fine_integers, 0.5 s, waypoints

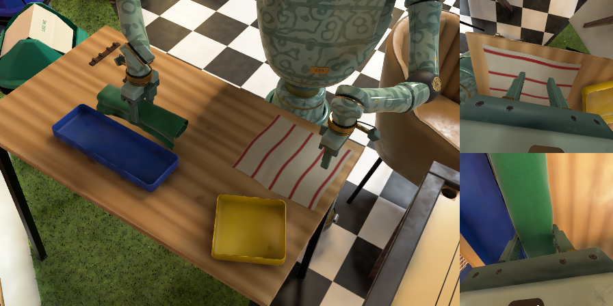R 295 -518 70, 0 1 -100, -85 53 0, 58. L 459 -3 84, 0 0 -100, 81 -59 0, 45. Base. Camera 1357 -364 1127, -65 7 -75, 2 100 7
29457,-51819,7049,-15142,27476,91,5793,45860,-268,8353,27963,14257,-49,4456,0,0,0

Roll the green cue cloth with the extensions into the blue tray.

35282,-56116,6312,-15144,27476,89,5225,45867,-243,8353,27961,14257,-51,4456,0,11,2
